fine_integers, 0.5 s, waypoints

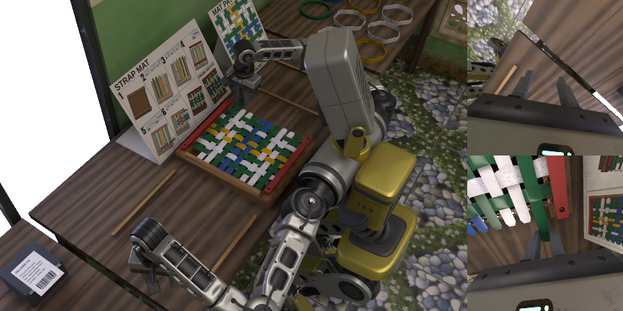R 491 -163 53, 0 -1 -100, 100 2 0, 18. L 257 537 106, 0 0 -100, 88 48 0, 50. Base. Camera -202 878 1206, 38 -53 -76, -82 -58 0
49114,-16302,5338,21976,22402,-86,1835,25686,53743,10646,15963,27043,-77,4972,0,0,0

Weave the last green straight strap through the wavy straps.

49153,-15120,5418,21888,22496,-67,1400,25684,53746,10645,15843,27114,-78,4972,0,0,-2
